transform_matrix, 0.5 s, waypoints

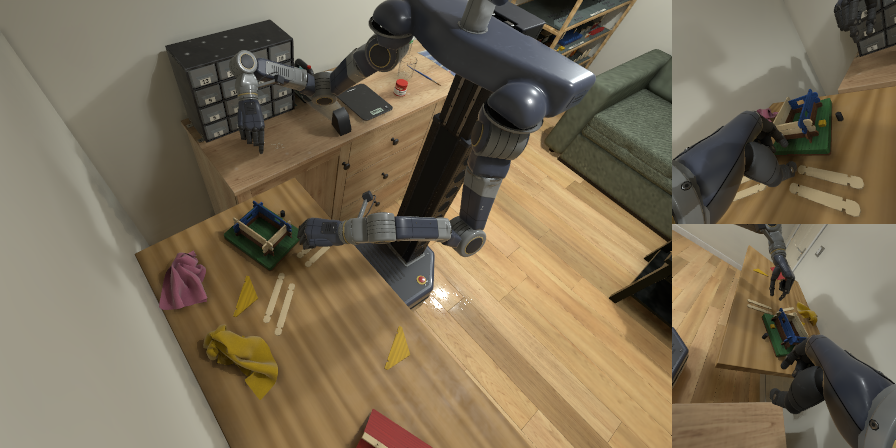R 465 -300 133, 5 15 -99, 34 93 16, 21, tips 15 22 124, 15 72 126, 6 43 74, -10 40 66, -21 39 60. L 498 59 89, 19 -32 -93, -73 59 -35, 14, tips 15 -26 125, 16 -68 126, 6 -44 74, -10 -40 66, -21 -39 59. Base. Camera 777 496 904, -37 -44 -82, -83 55 8
right matrix: -0.939 0.340 0.052 0.465 0.344 0.927 0.150 -0.300 0.003 0.159 -0.987 0.133; gripper: 0.021; thumb: 0.015 0.022 0.124; index: 0.015 0.072 0.126; middle: 0.006 0.043 0.074; ring: -0.010 0.040 0.066; little: -0.021 0.039 0.060
left matrix: -0.658 -0.730 0.185 0.498 -0.743 0.589 -0.318 0.059 0.123 -0.347 -0.930 0.089; gripper: 0.014; thumb: 0.015 -0.026 0.125; index: 0.016 -0.068 0.126; middle: 0.006 -0.044 0.074; ring: -0.010 -0.040 0.066; little: -0.021 -0.039 0.059
base: 0.000 0.000 0.000

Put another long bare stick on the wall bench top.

right matrix: -0.939 0.340 0.052 0.465 0.344 0.927 0.150 -0.300 0.003 0.159 -0.987 0.132
left matrix: -0.143 -0.979 0.148 0.556 -0.983 0.123 -0.137 0.010 0.116 -0.165 -0.979 0.111; gripper: 0.015; thumb: 0.015 -0.027 0.125; index: 0.015 -0.068 0.126; little: -0.021 -0.039 0.060
